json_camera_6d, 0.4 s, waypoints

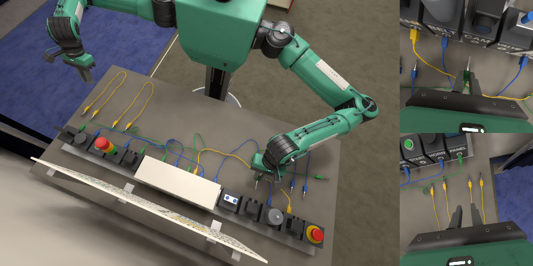R -482 -227 778, -10 61 79, -93 -34 14, 21. L 235 177 724, -10 62 78, -95 -30 12, 14. Base. Camera 819, 2 -40 -91
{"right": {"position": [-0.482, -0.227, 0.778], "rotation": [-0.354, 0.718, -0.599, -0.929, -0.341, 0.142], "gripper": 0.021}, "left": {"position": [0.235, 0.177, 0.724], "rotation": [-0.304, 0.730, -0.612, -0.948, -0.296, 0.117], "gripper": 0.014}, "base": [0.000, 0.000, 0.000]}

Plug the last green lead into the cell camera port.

{"right": {"position": [-0.482, -0.227, 0.778], "rotation": [-0.354, 0.718, -0.599, -0.930, -0.341, 0.141], "gripper": 0.021}, "left": {"position": [0.220, 0.207, 0.742], "rotation": [-0.343, 0.715, -0.610, -0.933, -0.336, 0.131], "gripper": 0.000}, "base": [0.000, 0.000, 0.000]}
